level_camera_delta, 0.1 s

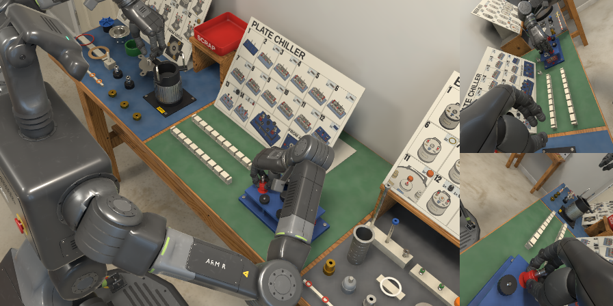R 92 1022 808, 0 100 7, -77 -5 64, 0, tips 18 41 122, 26 61 126, 5 43 120, -10 43 56, -22 42 51. L -217 838 1111, 0 100 0, -87 0 49, 14, tips 15 -32 124, 24 -61 126, 6 -61 125, -10 -40 66, -21 -39 59. Base. Camera 1103, 0 75 67, 100 0 0

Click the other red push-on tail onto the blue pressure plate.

R494508499497499501500t499510497i497490497m501505502r500500502l501499501 L500500500t500500500i500500500m500501500r500500500l500500500
